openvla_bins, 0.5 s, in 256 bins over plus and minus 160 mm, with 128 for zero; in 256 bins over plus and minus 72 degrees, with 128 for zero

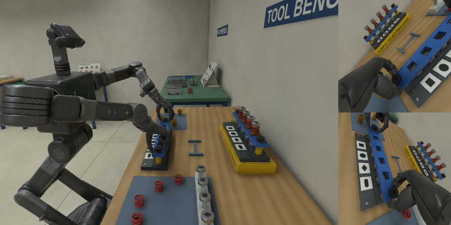R -49 152 798, 4 94 35, 73 -26 64, 42, tips 16 18 124, 23 75 126, 6 75 125, -10 40 66, -21 39 60. L -25 38 1102, 4 94 35, -94 -8 34, 42, tips 15 -18 124, 24 -75 125, 6 -75 125, -10 -40 66, -22 -39 60. Base. Camera 1359, -4 -94 -35

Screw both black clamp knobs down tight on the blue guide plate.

128 128 128 126 61 103 111 128 128 128 128 128 128 128 128 128 128 128 128 128 128 128 128 128 128 125 63 104 112 128 128 128 128 128 128 128 128 128 128 128 128 128 128 128 128 128 128
